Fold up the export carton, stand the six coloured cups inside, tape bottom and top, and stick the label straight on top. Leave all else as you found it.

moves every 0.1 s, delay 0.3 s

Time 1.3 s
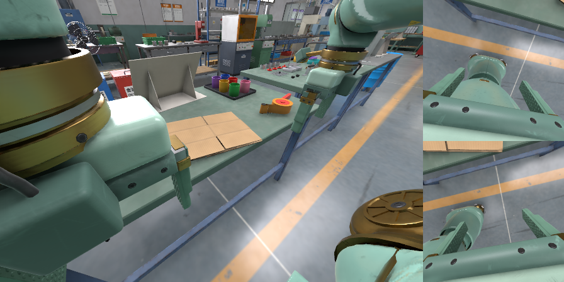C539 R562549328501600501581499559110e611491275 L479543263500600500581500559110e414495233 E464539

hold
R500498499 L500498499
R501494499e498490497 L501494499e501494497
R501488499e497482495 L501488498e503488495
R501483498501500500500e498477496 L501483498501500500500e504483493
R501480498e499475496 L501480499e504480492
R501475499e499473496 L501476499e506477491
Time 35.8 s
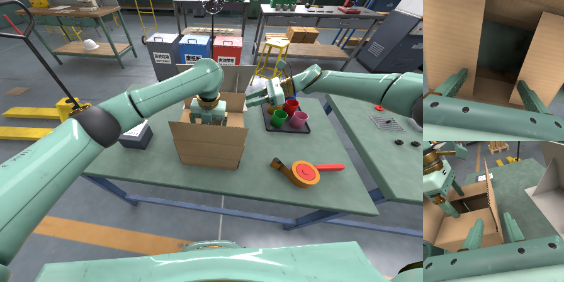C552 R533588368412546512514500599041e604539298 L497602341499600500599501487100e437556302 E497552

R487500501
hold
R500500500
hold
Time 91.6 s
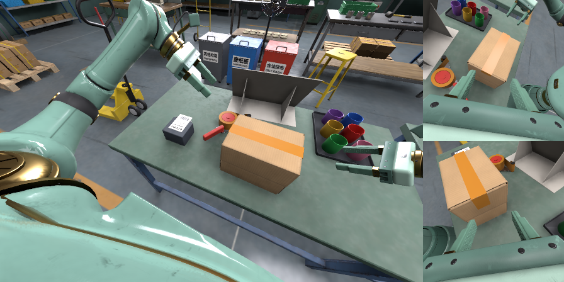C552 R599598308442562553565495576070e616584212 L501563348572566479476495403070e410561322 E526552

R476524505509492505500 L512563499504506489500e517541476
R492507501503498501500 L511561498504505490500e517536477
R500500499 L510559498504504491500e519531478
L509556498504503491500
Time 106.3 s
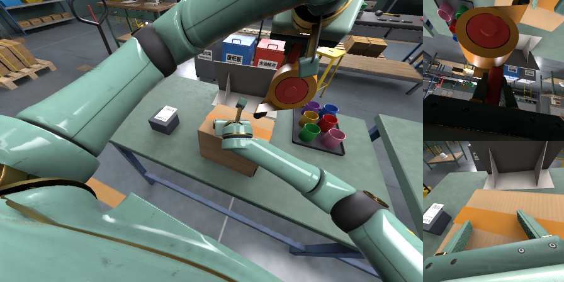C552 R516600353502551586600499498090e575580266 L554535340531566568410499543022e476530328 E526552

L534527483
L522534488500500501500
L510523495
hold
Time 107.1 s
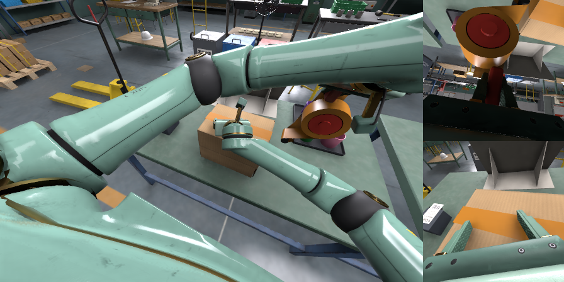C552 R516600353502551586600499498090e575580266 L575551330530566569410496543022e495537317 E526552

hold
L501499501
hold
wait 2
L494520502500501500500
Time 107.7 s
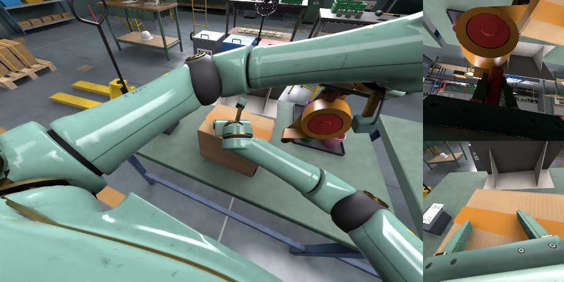C552 R516600353502551586600499498090e575580266 L576551330530567568410496543022e495537317 E526552

L488540504501501501500
L487543506501500502500
L489534505500500503500
L490519503
L491504504
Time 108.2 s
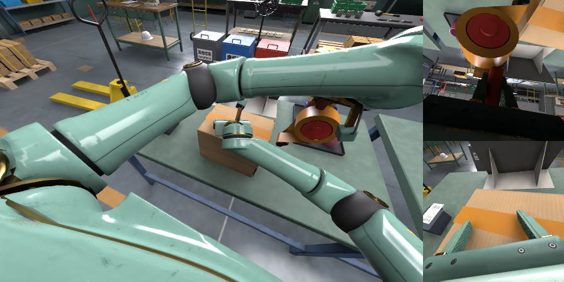C552 R516600353502551586600499498090e575580266 L572562331530566569410495544022e491545319 E526552

L494499503
hold
hold
hold
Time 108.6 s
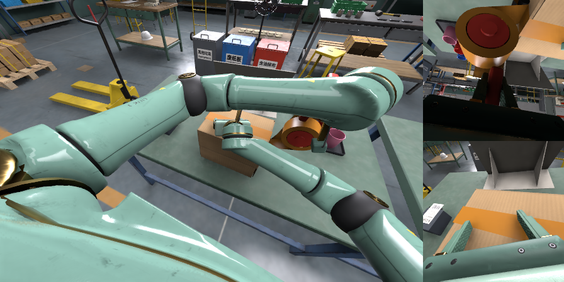C552 R516600353502551586600500498090e575580266 L569569333530567568410495544022e487549321 E526552

L498498502
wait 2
L497497502
L496492503501499501500
L495488504
L493485505500500499500
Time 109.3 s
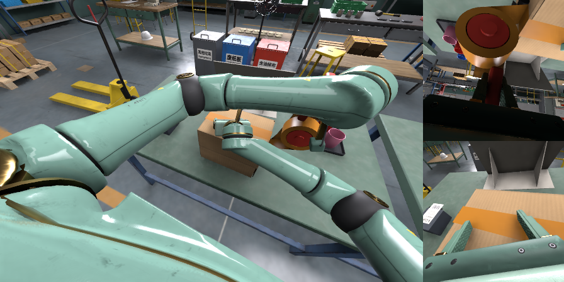C552 R516600353502551586600499498090e575580266 L569569333530567568410496544022e486549322 E526552

L490483506499500497500
L488482507498500495500e488498507
L487482508498499494500
L483481510497499493500
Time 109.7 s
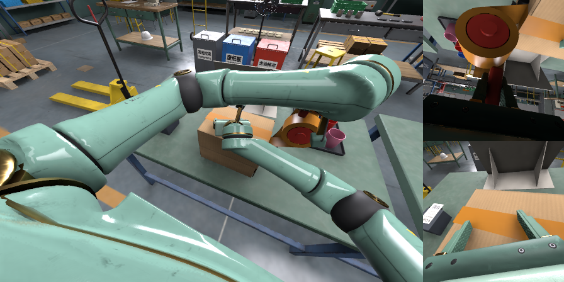C552 R516600353502551586600500498090e575580266 L567565334533567567410500544022e483547324 E526552

L478481512495500491500
R500506500 L471487515495500490500
L467494516496499490500
L464501517495499490500
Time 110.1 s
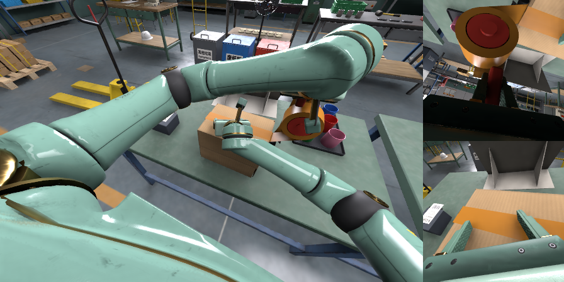C552 R516600353502551586600500498090e575580266 L562558337540566563411512543022e477547327 E526552

L461506519495499491500
L460509520495500492500e450522500
R500505500 L463509519496500493500
R500497495498503500500 L466509518497500495500
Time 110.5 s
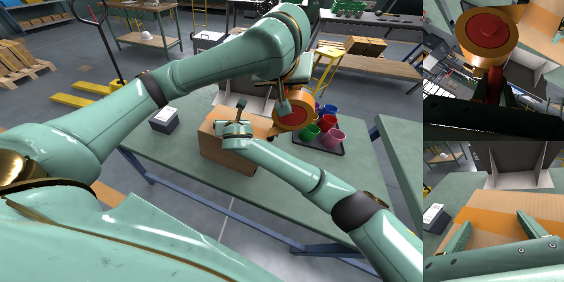C552 R516600353502551586600500498090e575580266 L546554344554562557416536541022e452555332 E526552

R499489489499506500500 L470508517498499497500
R497488482500509500500 L476506513499499499500
R496495475499512500500e479515494 L482505509500500501500
R495499474500514500500e475517492 L486504507500500501500
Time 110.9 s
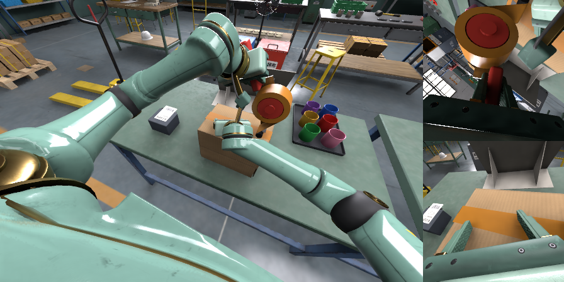C552 R516599351504552585600500495090e574582265 L530556351563557553423551538022e432562329 E526552

R495501475500513499500e473518490 L487504508499500501500
R496509479500511499500e478517488 L486504508499500501500
R497516485500508500500e486514489 L484504508500500500500
R499512491500504500500 L481504510500500500500
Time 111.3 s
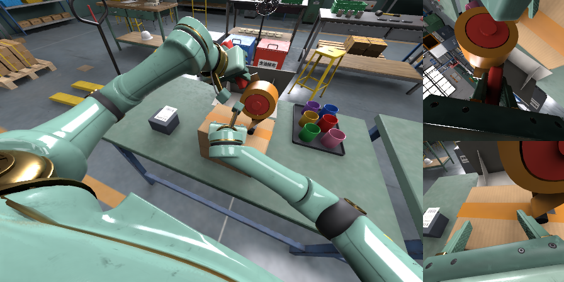C552 R514597341519552583598500478090e564589261 L523557355565555552424554537022e424563327 E526552

L477505512499500500500
L476506513499500498500
L475507514498500498500
R500507501 L476508513498500498500
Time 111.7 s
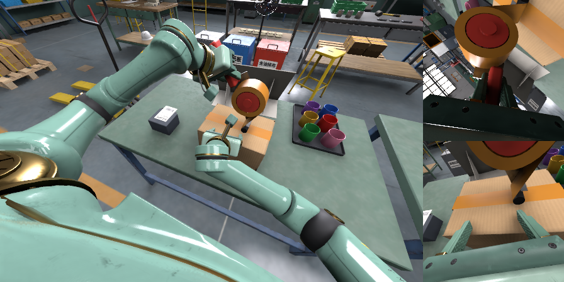C552 R513600335527551582595500469090e561593259 L516558358567554551426557536022e417563325 E526552

L477509512498499497500e478502485
L477510513498499497500e479501485
L476510514498500497500
L475510513498500498500
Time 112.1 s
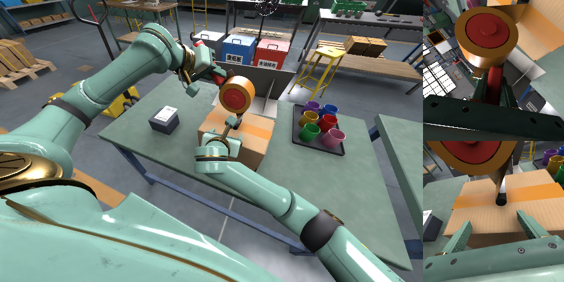C552 R513600335527550582595500469090e561593259 L505559364571551549431564534022e402563316 E526552

L475510513498500498500
L475510513498500498500
L475509514498499498500
L475509514498499498500
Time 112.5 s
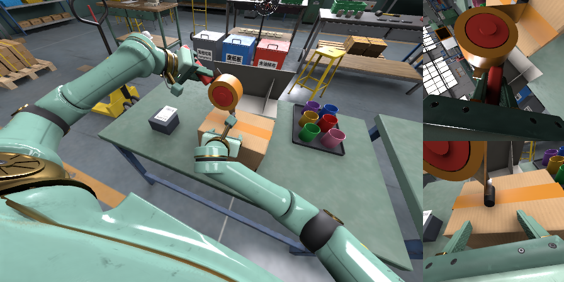C552 R513600335527550582595500469090e561593259 L496562368575546547437571531022e394561311 E526552

L475509513498500497500
L475509513498500497500
L475508514498499497500
L476508514498499497500
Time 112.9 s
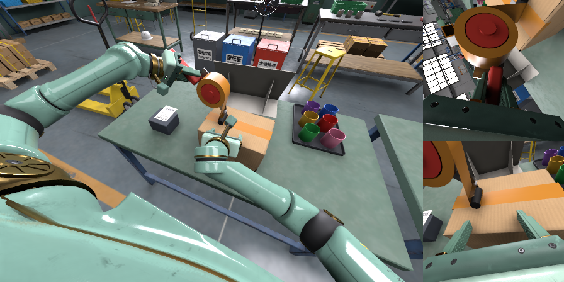C552 R513600335527550582595500469090e561593259 L485565373579542545443577528022e387557304 E526552

L476507514498499497500
L477506512498499497500
L479506511498499496500
L482507510498500496500e503516496
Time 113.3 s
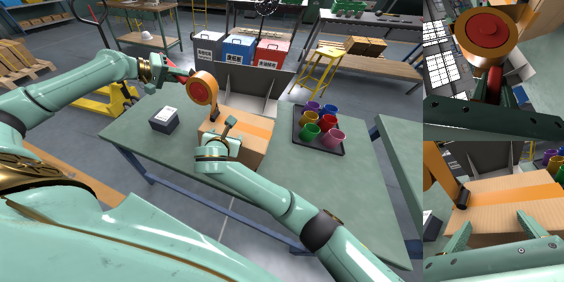C552 R513600335527550582595500469090e561593259 L473568379583536543451584524022e382555299 E526552

L485508508498500497500e506522497
L490510506498499496500e508526497
L495513505498499495500e510527497
L499512503e508520497
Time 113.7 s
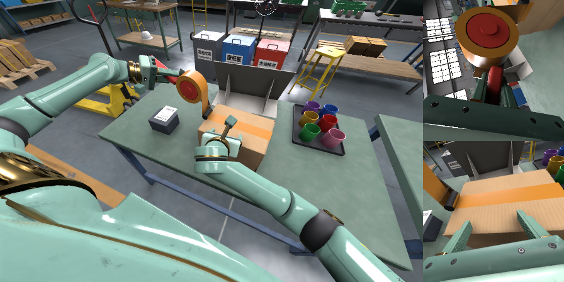C552 R513600335527550582595500469090e561593259 L464571383585532541456587522022e383562297 E526552

L502508500
L503505498499499498500
L504502498
hold
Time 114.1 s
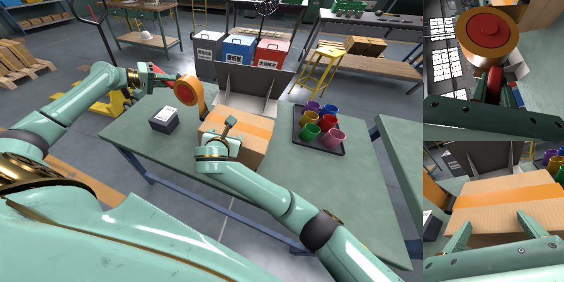C552 R513600335527550582595500469090e561593259 L462576384586530541460589520022e386569296 E526552

hold
hold
L500501500
L497503501
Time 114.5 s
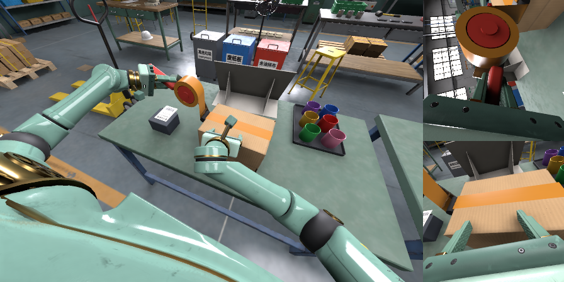C552 R513600335527550582595500469090e561593259 L462577384586529542460590520022e386570295 E526552

L498510502
L500517501
L504516498e507514497
L509511495e506510498
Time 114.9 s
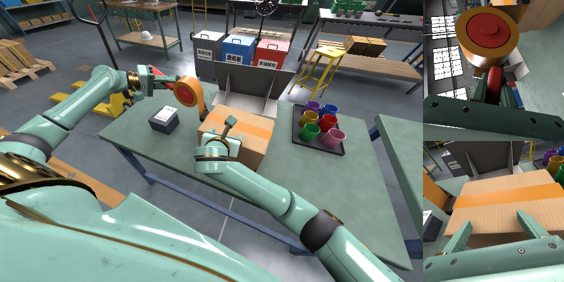C552 R513600335527550582595500469090e560593259 L461578384586528542462590519022e386571295 E526552

L510506496e502503500
Le500500502
hold
hold
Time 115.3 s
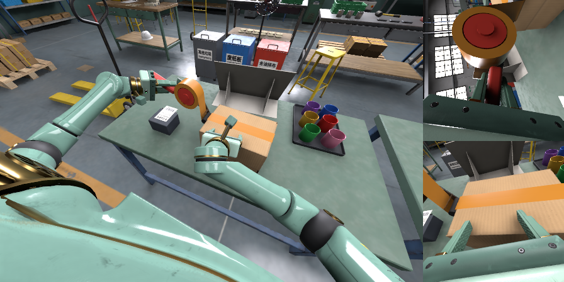C552 R513600335527550582595500469090e561593259 L462582384587526542464591518023e389577294 E526552

L503497500501502504500
L502492501501503503500
L500493501501503502500
L498497502
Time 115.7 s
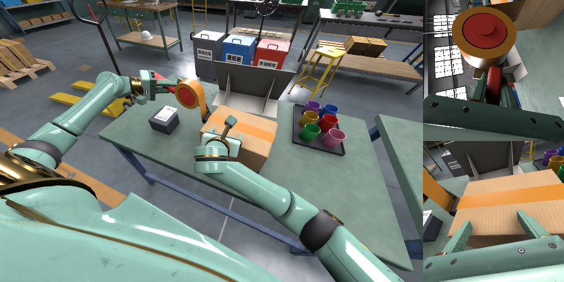C552 R513600335527550582595499469090e561593259 L462581384587527542463591518023e389577294 E526552

L498505501
L500510500
L501507500
hold
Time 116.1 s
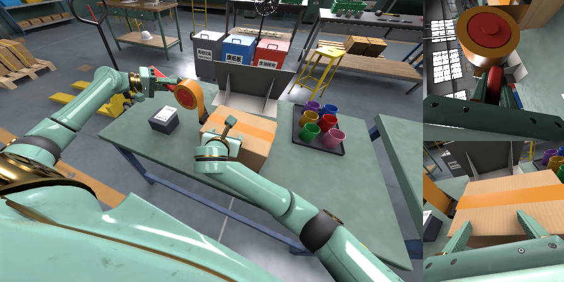C552 R513600335527550582595499469090e561593259 L462581384587530539460590521022e389575296 E526552

hold
L504499498
L508498496
L508498496
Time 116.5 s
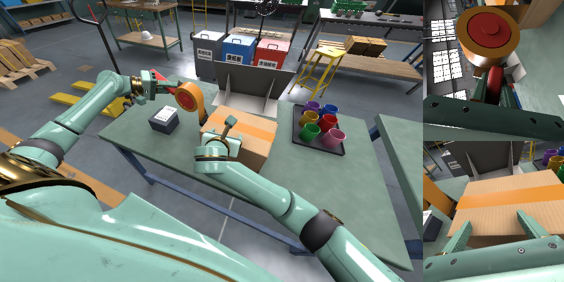C552 R513600335527550582595499469090e561593259 L462583384587529539460590520022e390576295 E526552

L506498498499500498500
L503499499
L502499499
hold
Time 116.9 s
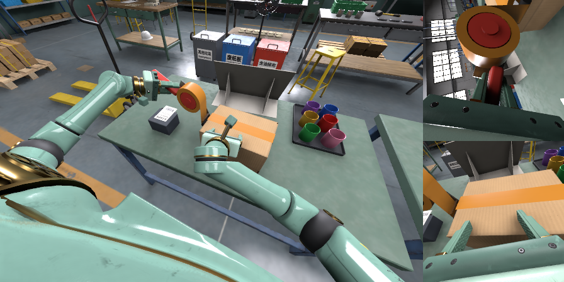C552 R513600335527550582595499469090e561593259 L465582383587529540461590520022e390577295 E526552

hold
L503499498
L505499498
L505500498
hold
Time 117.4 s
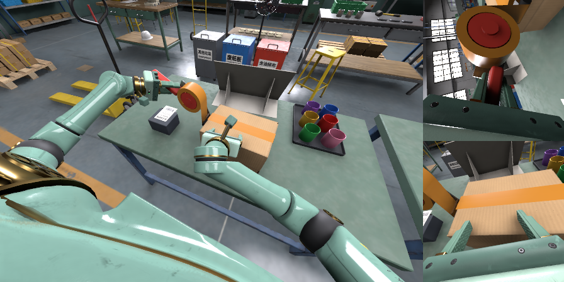C552 R513600335527550582595499469090e561593259 L465582383587529540460589521022e390577295 E526552

hold
L499499501
L495499502
L494499503
L495502503
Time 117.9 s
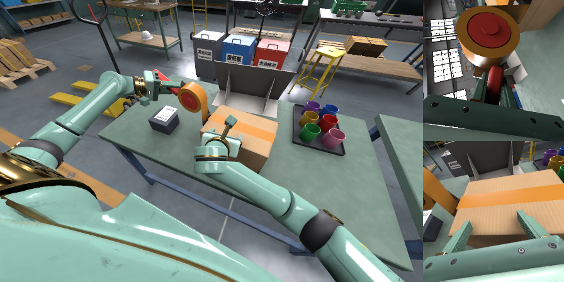C552 R513600335527550582595500469090e561593259 L465582383587529540460589521022e390577295 E526552

L497510502
L500516500
L504511498
L507503497
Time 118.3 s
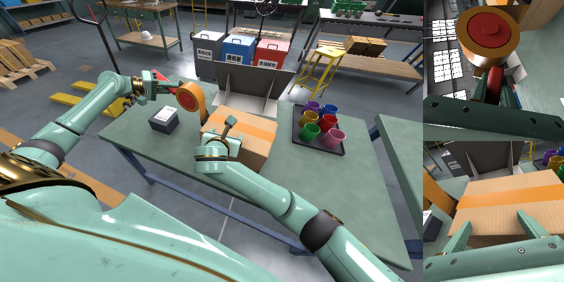C552 R513600335527550582595499469090e561593259 L463583384587529539461590520022e391578295 E526552

L508499496
L507498496
hold
hold
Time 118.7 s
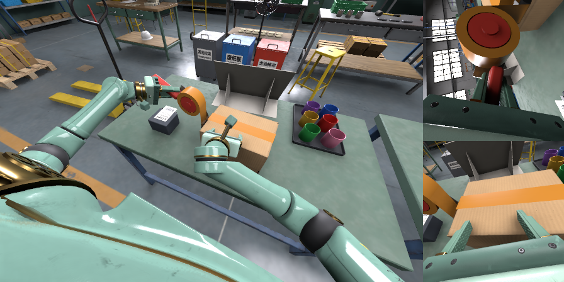C552 R513600335527550582595500469090e561593259 L465587383587529540461590520022e392580294 E526552

hold
L510491495502500505500e493486504
L518483491506500512500
L522477489507501516500
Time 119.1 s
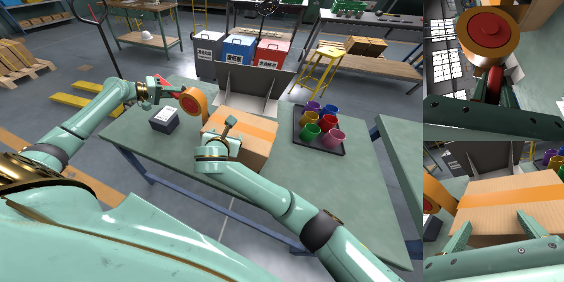C552 R513600335527550582595500469090e561593259 L465587383587529540460589521022e392580294 E526552

L523477488508501517500
L523478488508502517500
L520480490508501517500
L507478497508500515500
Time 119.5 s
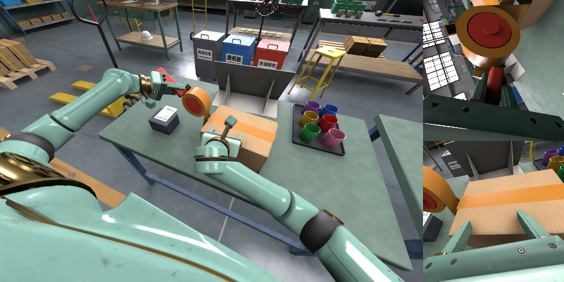C552 R513600335527550582595500469090e561593259 L471582380580541544444578528022e387569297 E526552

R501504499 L494475503506500511500
R499487492 L491465505504500508500
R500470484498500501460 L494453504504500506500
R515468478497498501500e501507492 L500447499504500505500
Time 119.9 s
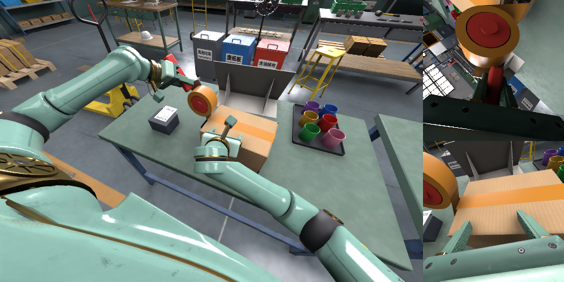C552 R513600335527550582595500469090e560593259 L478573377566556550425555537022e388560304 E526552

R532479475495495500500e520509487 L505447495504500505500
R541486475494493500500e527511482 L509449495503500505500
R543489475494493500500e526511480 L510453496503500505500
R543489476494494500500e524509480 L506470497503499503500
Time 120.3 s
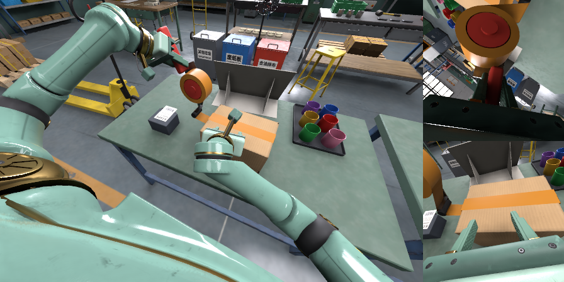C552 R517589327524554580596499472050e563596254 L476552377559561553419542541022e394552312 E526552

R544489476494494500500e522508480 L502488498
R543491476494494500500e519507480 L500498499500500499500
R543492476494494500500e517506481
R544491476494494500500e520502484
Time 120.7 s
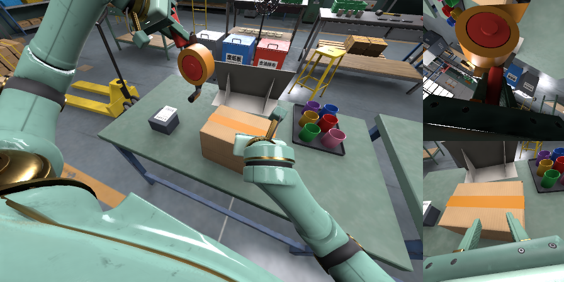C552 R533585318516561578598498481050e571600247 L478536376554563556416534542022e399548318 E526552

R543491477494494500500e540490486
R543491477494493500500e564473482
R543490476494493500500e571464473
R542490475494494500500e555469468
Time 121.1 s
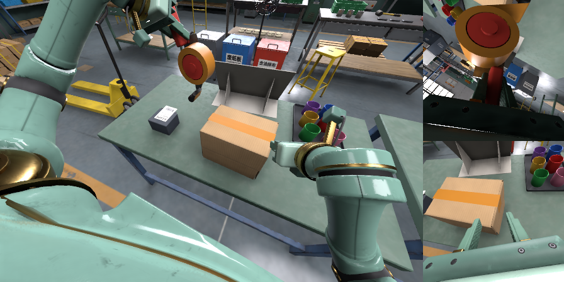C552 R552581308508567573600497491050e580602239 L478536376554563556416534543022e400548318 E526552

R542490475493494500500e539477466
R542489476494493500500e529482466
R543489476494493501500e524483466
R542489475494493501500e521482467
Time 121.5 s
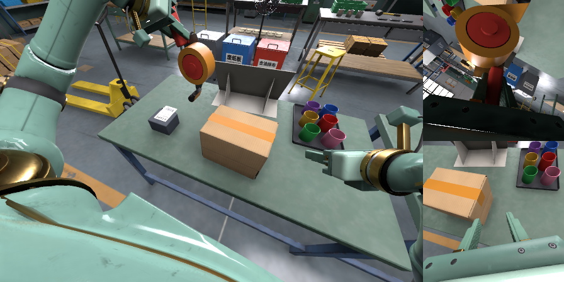C552 R571577298501574568600497501050e606590228 L478536376554563556416534543022e399548318 E526552

R539488476494494500500e518482469
R524492484496496500500
hold
hold
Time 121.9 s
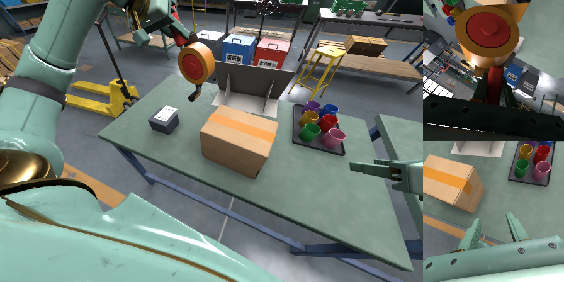C552 R590573287494579560599499512050e617583213 L478536376554563556416534543022e400548318 E526552

hold
hold
hold
R500500498 L500498498
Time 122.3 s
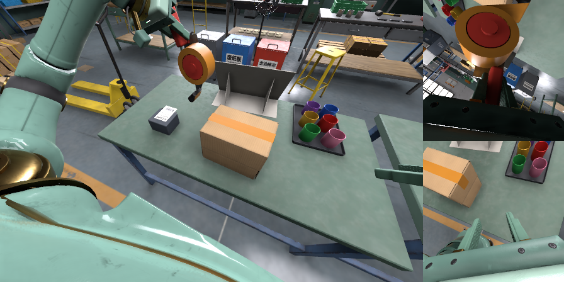C552 R596571284491582557599499516050e620580209 L478536376554563556416534542022e400548318 E526552

L500498498
hold
hold
hold
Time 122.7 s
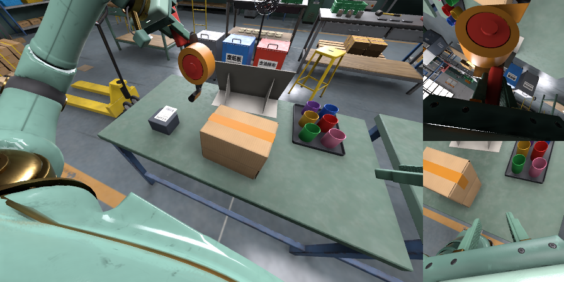C552 R596571283492582557599499516050e620580208 L478536376554563556416534542022e400548318 E526552

L505511509489492490500
L511524519479484481500
L513532524475481479500
L512535523475480479500
R500499499 L511536521475480480500
